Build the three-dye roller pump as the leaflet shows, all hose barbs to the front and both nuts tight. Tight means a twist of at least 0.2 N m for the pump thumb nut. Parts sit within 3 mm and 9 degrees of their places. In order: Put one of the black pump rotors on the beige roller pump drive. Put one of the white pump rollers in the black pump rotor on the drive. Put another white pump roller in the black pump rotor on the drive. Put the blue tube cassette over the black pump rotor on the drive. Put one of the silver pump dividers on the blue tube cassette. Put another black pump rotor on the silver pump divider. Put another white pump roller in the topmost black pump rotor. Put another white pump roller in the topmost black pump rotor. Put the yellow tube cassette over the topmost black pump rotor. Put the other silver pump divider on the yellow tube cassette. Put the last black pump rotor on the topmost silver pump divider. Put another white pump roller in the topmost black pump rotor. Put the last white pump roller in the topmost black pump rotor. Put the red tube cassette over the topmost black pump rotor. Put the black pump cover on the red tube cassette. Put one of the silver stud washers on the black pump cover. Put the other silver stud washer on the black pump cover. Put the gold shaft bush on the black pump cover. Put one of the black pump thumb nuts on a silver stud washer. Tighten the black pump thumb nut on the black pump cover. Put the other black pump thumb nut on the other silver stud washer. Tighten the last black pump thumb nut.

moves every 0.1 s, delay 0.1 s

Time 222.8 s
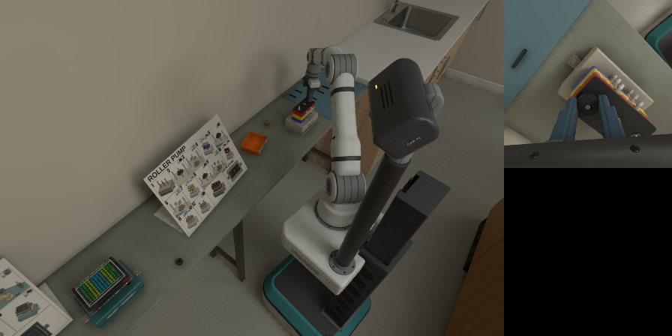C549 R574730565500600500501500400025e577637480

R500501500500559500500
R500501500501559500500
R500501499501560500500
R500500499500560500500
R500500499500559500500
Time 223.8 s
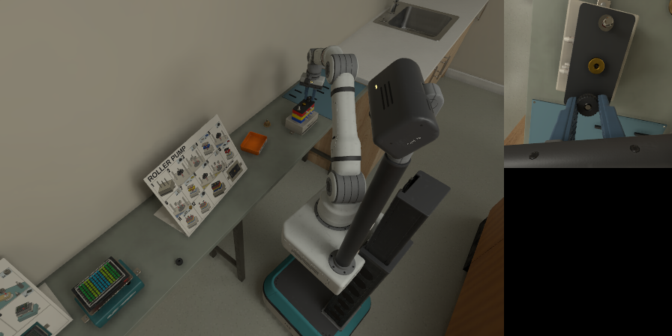C549 R574730566500600500412500548025e577637480

R500500499500559500500
R500500499500560500500
R500500499500560500500
R500500500501559500500
R500500500501559500500
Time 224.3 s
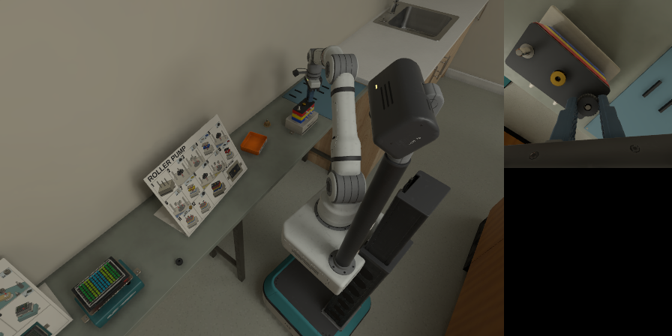C549 R574730565500600500498500600025e577637480

R500500500501559500500
R500500500500560500500
R500500500500560500500
R500500500501556500500
R500500500501536500500
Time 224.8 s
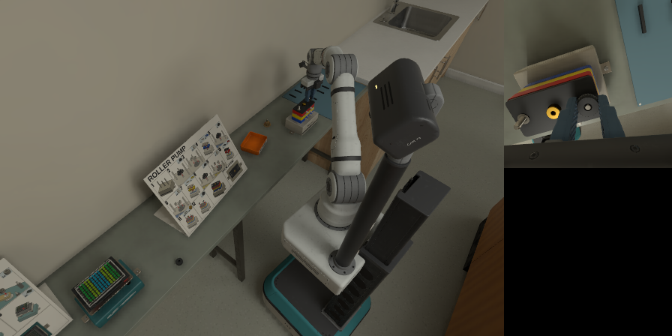C549 R574730565500600500585500552025e577637480

hold
hold
hold
R500500500500500500515
R500500500500500500508
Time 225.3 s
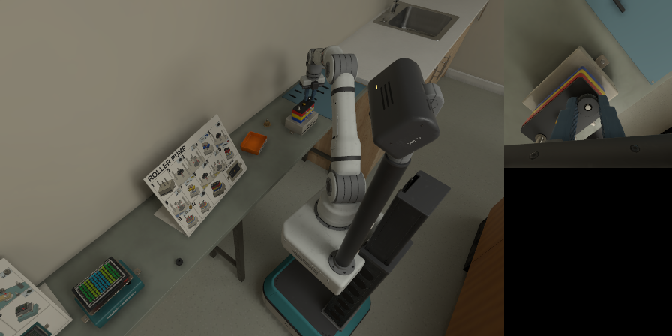C549 R574730565500600500597500523025e577637480

hold
hold
R500499500500488500500
R500499500500465500500
R500500500500448500500
